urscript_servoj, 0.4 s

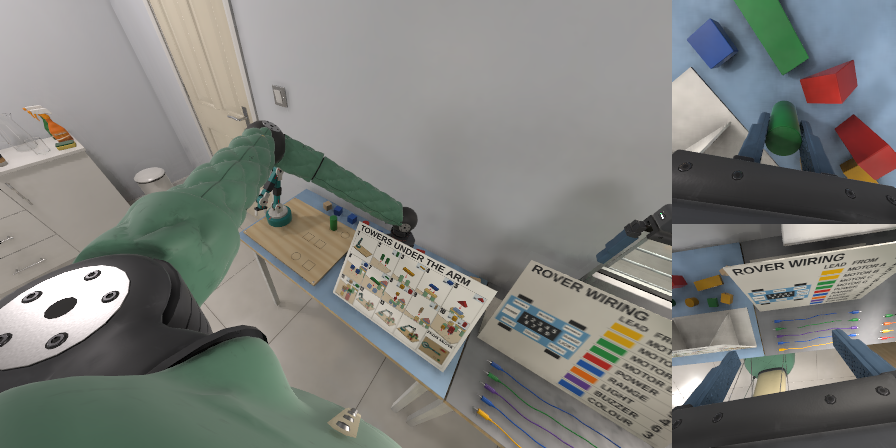R joints 74 61 -62 122 90 -106 60, 644 -303 1156, 0 0 -100, 0 -100 0, 110. L joints 84 37 -118 99 79 -60 106, 732 160 769, -1 0 -100, 63 -78 0, 34. Torso joints 749. Base. Head 33 44. Camera 133 43 1512, 60 39 -70, 55 -84 -1
servoj([1.2860, 1.0566, -1.0774, 2.1331, 1.5738, -1.8482, 1.0415]) # right
rq_move(0) # right
servoj([1.4720, 0.6441, -2.0528, 1.7340, 1.3803, -1.0505, 1.8426]) # left
rq_move(175) # left
set_torso([0.749])
set_base([0.000, 0.000, 0.0000])
set_head([0.5777, 0.7671])

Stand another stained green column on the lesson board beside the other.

servoj([1.4859, 0.6549, -2.0437, 1.7469, 1.3908, -1.0664, 1.8370]) # left
rq_move(200) # left
